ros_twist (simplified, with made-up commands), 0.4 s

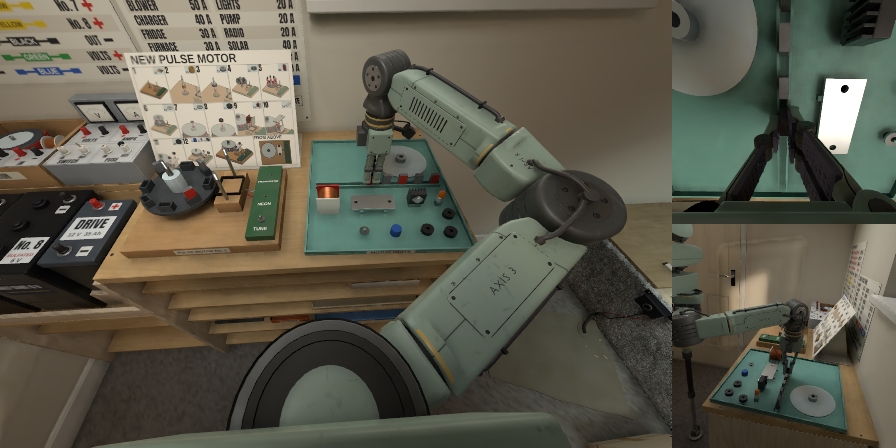R 727 -128 46, 0 0 -100, -100 2 0, 9. Base. Head -3 52. Camera 231 -4 468, 62 -4 -78, -6 -100 0

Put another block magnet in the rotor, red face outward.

twist: {linear: {x: -0.008, y: 0.038, z: 0.150}, angular: {x: 0.00, y: 0.00, z: 0.00}}
gripper: {position: 0.000}
cmd_vel: {linear: {x: 0.000, y: 0.000}, angular: {z: 0.000}}
head: {pan: 0.00, tilt: 0.00}
